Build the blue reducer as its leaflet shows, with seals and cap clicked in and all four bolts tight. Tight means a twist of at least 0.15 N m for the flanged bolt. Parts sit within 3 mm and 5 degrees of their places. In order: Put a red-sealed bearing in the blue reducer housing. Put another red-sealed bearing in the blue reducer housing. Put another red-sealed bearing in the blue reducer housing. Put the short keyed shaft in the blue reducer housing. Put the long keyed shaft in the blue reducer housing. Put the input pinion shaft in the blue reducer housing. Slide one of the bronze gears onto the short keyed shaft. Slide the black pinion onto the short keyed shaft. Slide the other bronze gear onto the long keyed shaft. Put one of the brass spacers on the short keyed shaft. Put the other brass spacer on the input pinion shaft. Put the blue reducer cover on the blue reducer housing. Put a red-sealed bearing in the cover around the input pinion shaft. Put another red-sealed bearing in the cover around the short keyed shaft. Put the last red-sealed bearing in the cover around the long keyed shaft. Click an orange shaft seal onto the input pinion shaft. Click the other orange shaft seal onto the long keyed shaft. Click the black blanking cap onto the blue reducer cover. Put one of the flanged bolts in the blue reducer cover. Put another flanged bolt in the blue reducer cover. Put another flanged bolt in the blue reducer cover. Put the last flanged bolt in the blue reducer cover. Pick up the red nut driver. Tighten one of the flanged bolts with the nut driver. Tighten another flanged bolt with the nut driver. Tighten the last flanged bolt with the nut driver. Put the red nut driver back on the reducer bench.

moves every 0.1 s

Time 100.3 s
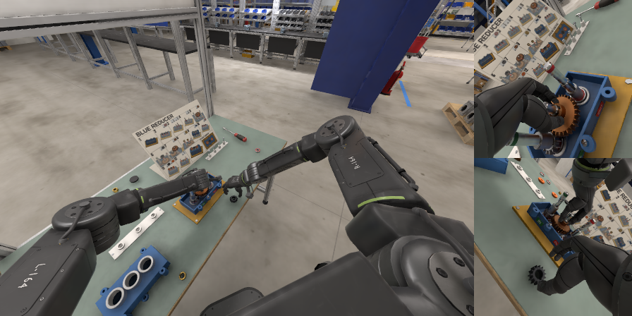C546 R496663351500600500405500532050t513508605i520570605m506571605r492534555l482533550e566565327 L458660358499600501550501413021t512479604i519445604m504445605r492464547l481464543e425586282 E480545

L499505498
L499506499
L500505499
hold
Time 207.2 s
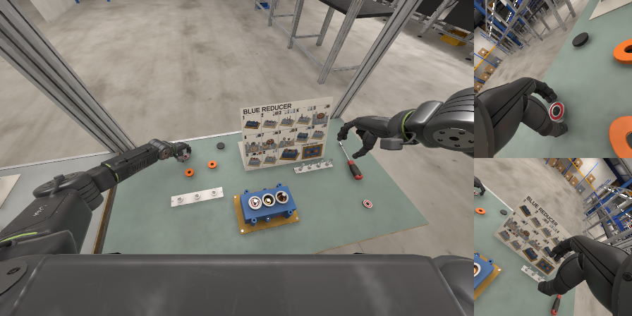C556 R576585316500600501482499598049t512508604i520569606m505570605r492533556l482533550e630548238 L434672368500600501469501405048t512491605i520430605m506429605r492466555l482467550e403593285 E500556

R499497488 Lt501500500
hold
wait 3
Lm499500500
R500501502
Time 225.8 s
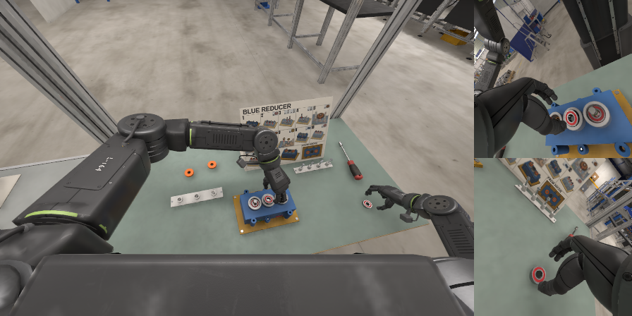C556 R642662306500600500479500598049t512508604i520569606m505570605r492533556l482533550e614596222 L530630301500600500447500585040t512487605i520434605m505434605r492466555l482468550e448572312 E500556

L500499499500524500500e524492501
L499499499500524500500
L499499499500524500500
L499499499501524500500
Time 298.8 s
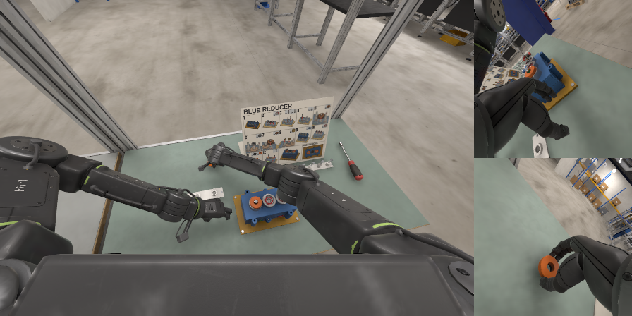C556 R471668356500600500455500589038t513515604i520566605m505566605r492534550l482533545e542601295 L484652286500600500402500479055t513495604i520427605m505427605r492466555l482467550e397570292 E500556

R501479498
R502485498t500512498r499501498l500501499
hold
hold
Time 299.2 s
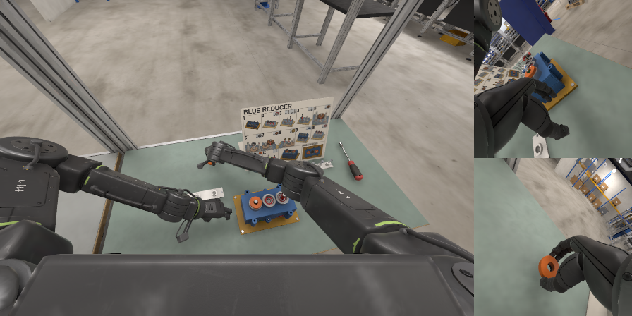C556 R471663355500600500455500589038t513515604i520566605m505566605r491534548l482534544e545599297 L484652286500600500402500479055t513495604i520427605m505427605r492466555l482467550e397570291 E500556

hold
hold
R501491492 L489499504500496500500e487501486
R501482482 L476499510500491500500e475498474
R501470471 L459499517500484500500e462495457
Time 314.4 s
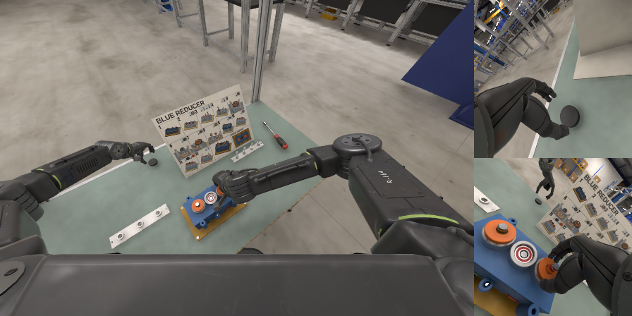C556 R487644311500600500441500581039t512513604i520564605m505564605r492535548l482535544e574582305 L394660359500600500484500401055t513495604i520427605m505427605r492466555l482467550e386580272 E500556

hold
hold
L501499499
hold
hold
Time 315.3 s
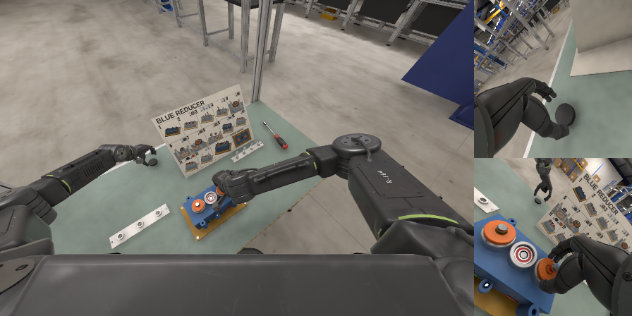C556 R487644311500600500441500581041t512511604i520565605m505565606r492535548l482535544e574582305 L394666359500600500485500401055t513495604i520427605m505427605r492466555l482467550e388585271 E500556

R501487499t501499500i500502500m500502500 L502521499
R502477499t501501500i500497500m500496500r500498507l500498507 L501516499t500496500i500502500m500503500
R508474502i500495500m500494499e508481505 Lt500491500i500508500m500508500
R517479505i500495500l500499505 L501504498t500488500i500512500m500512500
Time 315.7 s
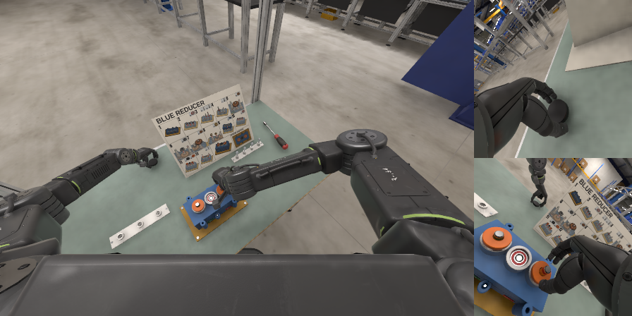C556 R488637312500600500441500581037t512511604i520561605m505561605r492533555l482533550e575580306 L394671359500600500485500401044t513489604i520432606m505432606r492466555l482467550e391589272 E500556

R532492511i500495500m500495500 Lt500497500i499501500m500501500
R546504515t500503500i500499500m500499500 Lt500493499i499501499m500502499r500500499l500500499
R557513519t501509499i500497499m500498499r500501499l500500499 Lt501489498i499503499m500504498r500500497l500500498
R561517520t500505500i500498500m500498500r500501500l501500500e552489475 Lt501489498i500505499m500506498l501500498
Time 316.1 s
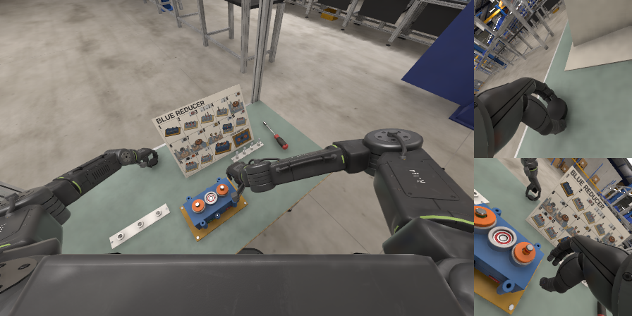C556 R502639317500600500441500581028t513517604i520558605m505558605r492534555l482533550e587576303 L394672359500600500485500401039t513485604i520434605m505434605r492466553l482467549e391589272 E500556

R557518519t500505500e545488476 Lt501489499i500506500m500507499r500500497l501500498
R550516517t500503501r500500501 Lt500489499l501500498
R538512513t500500501 Lr500500498l500500498
R527508509t500505499i500497499m500498499r500500499l500500499 Lr500500498l500500498
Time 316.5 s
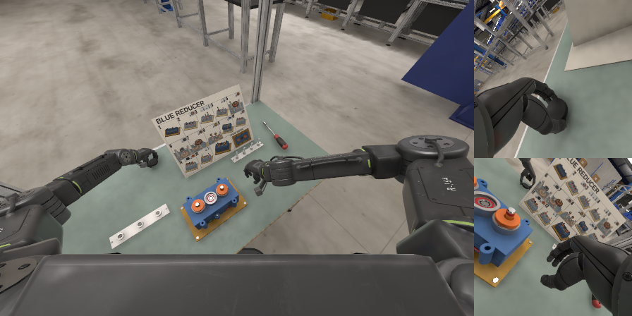C556 R517644323500600500441500581025t513519605i520557605m505556605r492534556l483533550e600572295 L394672359500600500485500401038t513485605i520434605m505434605r492467551l483467546e391590272 E500556

R516504504t500503500i500499500m501500500r499500500l499500500 L501496499
Rm500501500 L501492499r500500498l500500498
R503500500i500501500r500500501 L501485499
Ri500501500 L501480499
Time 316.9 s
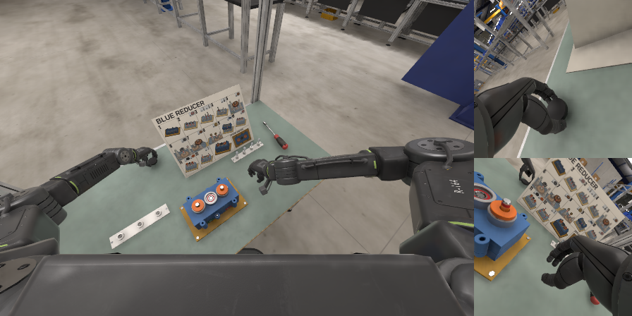C556 R520645324500600500441500581021t513522605i520556605m505557605r491534556l482533550e603572293 L394669359500600500485500401038t513485605i520434605m505434605r492467549l482467544e390588272 E500556

Rl501500500 L501478499
L501479499r500499499l500499499
L501485499
hold
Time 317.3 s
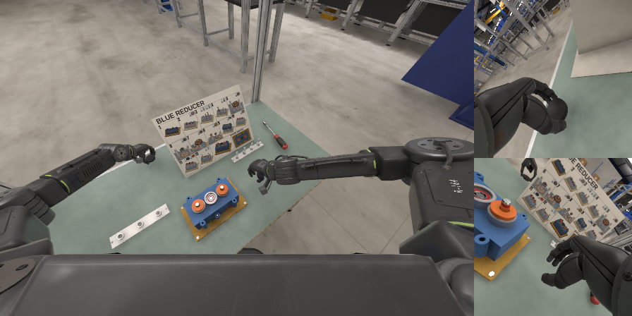C556 R520645324500600500441500581022t513522605i520557605m505557605r492534556l482533550e603572293 L394663359500600500485500401038t513485605i520434605m505435605r492466548l482466543e387585270 E500556

hold
Lr499499499l500499500
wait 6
L507497493500505500500
L513494487500510500500
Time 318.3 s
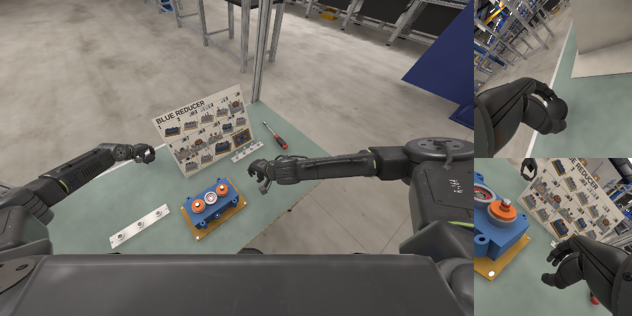C556 R520645324500600500441500581022t513522605i520557605m505557605r492534556l482533550e603572293 L395663359500600500484500401038t513485605i520434605m505434605r491465547l482465543e387585270 E500556

L522491478500516500500
L528489472500520500500
L532488468500522500500
L534487466500524500500
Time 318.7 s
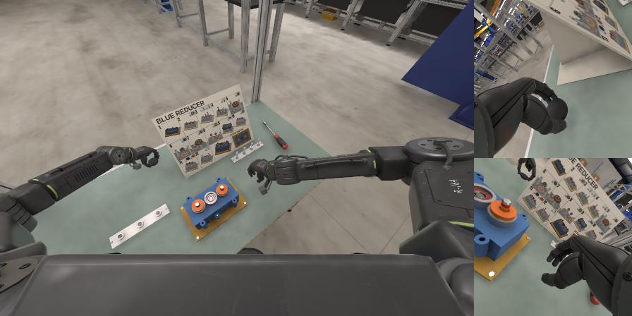C556 R520645324500600500441500581022t513522605i520557605m505557605r492534556l482533550e603572293 L402660351499600500465500406038t513485605i520434605m505434605r491465547l482465543e383582265 E500556

L535487466500524500500
L535487465499524499500
L535487465499524499500
L535487465499525499500
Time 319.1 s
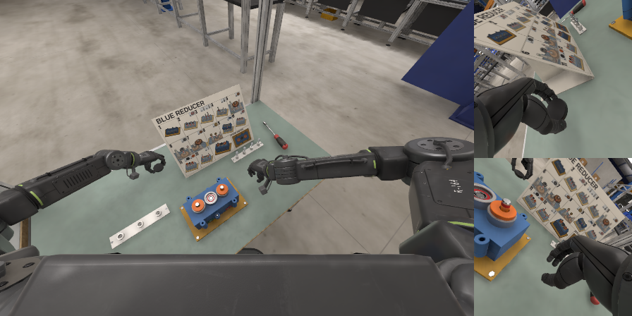C556 R520645324500600500441500581022t513522605i520557605m505557605r492534556l482533550e603572293 L413656340499600500441500419038t513485605i520435605m505434605r491465547l482465543e379578259 E500556

L535487466500525499500
L536487467500525500500
L536487467499525500500
L537487468499525500500t502488498i499506499r500499500
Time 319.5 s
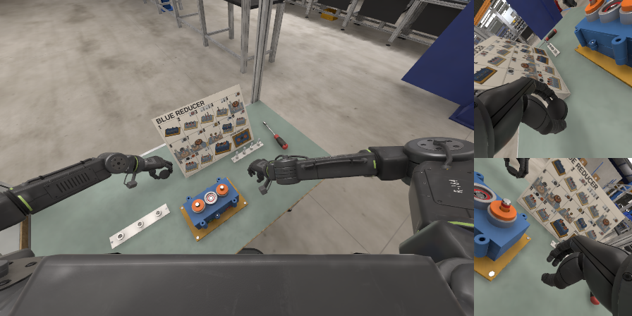C556 R520645324500600500441500581022t513522605i520557605m505557605r492534556l482533550e603572293 L424652330499600501421500438038t513485605i520435605m505434605r491465547l482465543e378575257 E500556

L538486470499524499500
L539486471499524499500
L540486472499524499500
L541486474500525500500
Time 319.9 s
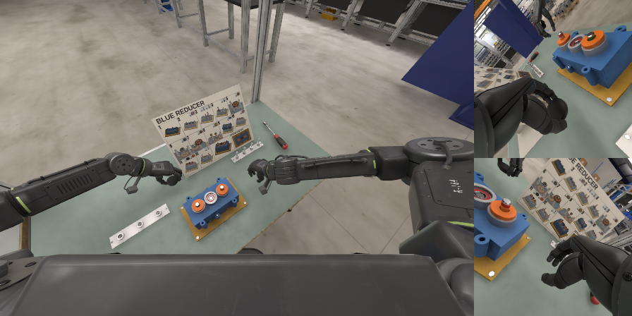C556 R520645324500600500441500581022t513522605i520557605m505557605r492534556l482533550e603572293 L436648321500600500408500462038t514486605i520435605m505435605r491464547l482465543e378575257 E500556

L542485475500525500500
L542485477500525500500e507507516
L542484479499524500500
L543484480499524500500t500488498i499505499
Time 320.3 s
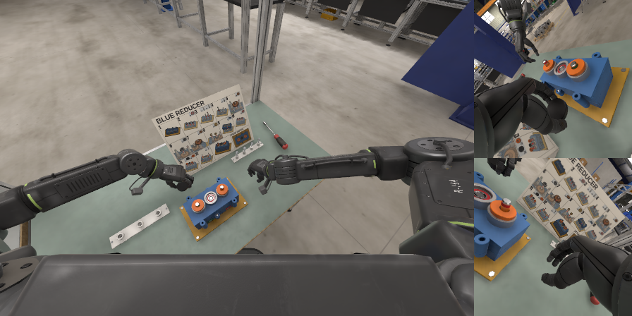C556 R520644324500600500441500581022t513522605i520557605m505557605r492534556l482533550e603572293 L450643313500600501401500489038t514486605i520435605m505435605r491464547l482465543e379576261 E500556

L544484481499524500500
L544485482500524500500
L544487483500524500500
L543490483500524500500
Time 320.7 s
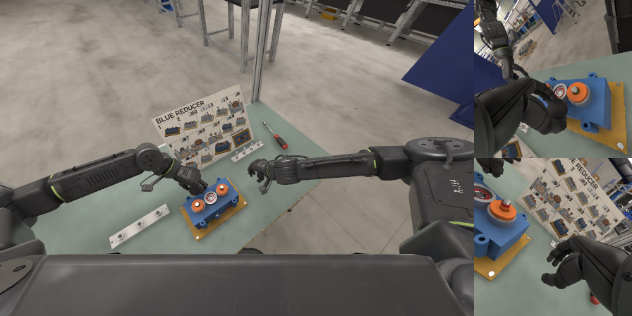C556 R520644324500600500441500581022t513522605i520557605m505557605r492534556l482533550e603572293 L464638308499600500401499516038t513486605i519435605m505435605r491464547l482465543e385581269 E500556

L538496484500522500500
L532502487500518499500
L522508491500513500500
L512510494500509500500t499488498
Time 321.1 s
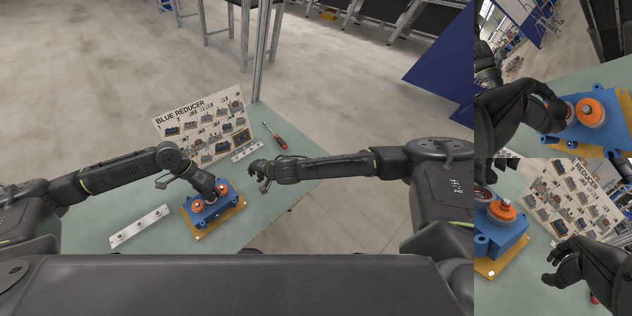C556 R520644324500600500441500581022t513522605i520557605m505557605r492534556l482533550e603572293 L475638303500600500407500537038t513486605i519435605m505435605r491464547l482465543e392587276 E500556

L505508497
hold
hold
hold
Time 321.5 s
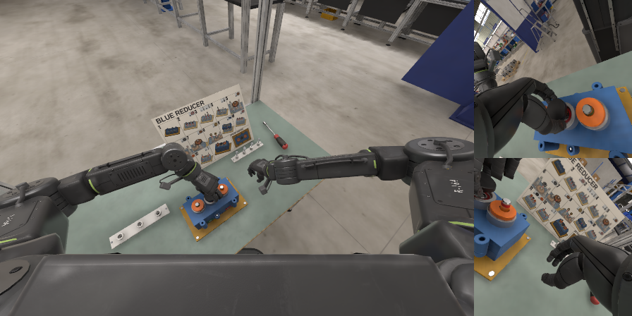C556 R520644324500600500441500581022t513522605i520557605m505557605r492534556l482533550e603572293 L476640303499600500409499541038t512485605i519435605m505435605r491464547l482465543e393588277 E500556

hold
hold
hold
L499500499
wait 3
L499505499501500500500
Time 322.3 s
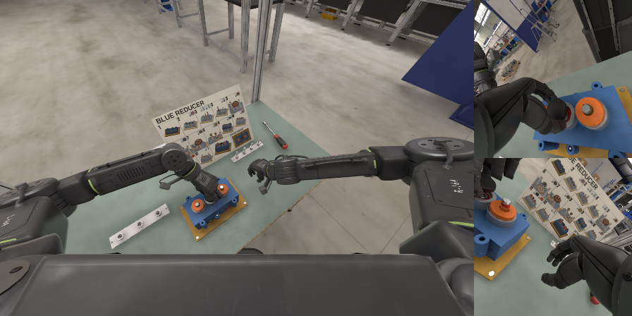C556 R520644324500600500441500581022t513522605i520557605m505557605r492534556l482533550e603572293 L476641303500600500409499541038t512485605i519435605m505435605r491464547l482465543e393588277 E500556

L498509499502500500500
L498511499
L498509499502500500500t501491499i500504500m500504499
L499505499501501500500t500497500i500501500m500502500
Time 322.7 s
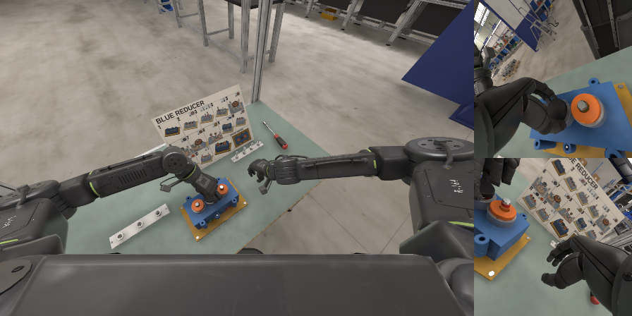C556 R520644324500600500441500581022t513522605i520557605m505557605r492534556l482533550e603572293 L475644303500600502409499541039t512486605i520434605m505434605r491464547l482465543e393589276 E500556

L500502499t500501500i500499500m500499500
Lt500501500i500499500m500499500
L500499499500500500500t500502500i500498500m500498500
L500495499499499500500t500502500i500497500m500497500
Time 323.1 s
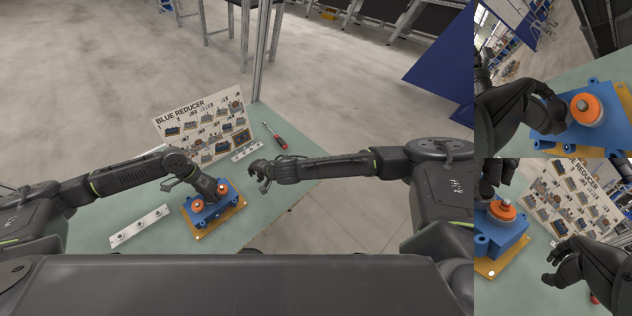C556 R520644324500600500441500581022t513522605i520557605m505557605r492534556l482533550e603572293 L475644303500600502409499542043t512488605i520433605m505432605r491464547l482465543e393589276 E500556

L500491499497499499500t500505500i500496500m500495500r500501501l500500501
L501489500i500498500r500502503l500501503
L501489500t501496500i500503500m500504500r500502508l501502507
L501492499t501488500i500510500m500511500
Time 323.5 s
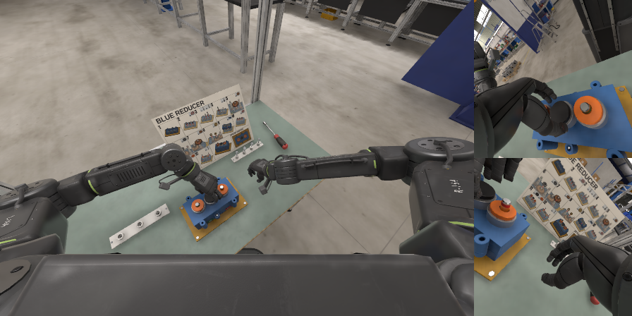C556 R520644324500600500441500581022t513522605i520557605m505557605r492534556l482533550e603572293 L475641303501600500409501541044t512489605i520432605m505432605r492467553l482467548e393588277 E500556

L501494499i500512500m500512500
Lt500498499i500502500m500502499
Lt500493499i500503500m500503499r500499499l500500499
Lt500497500i500503500m500504500r500499500l500500499
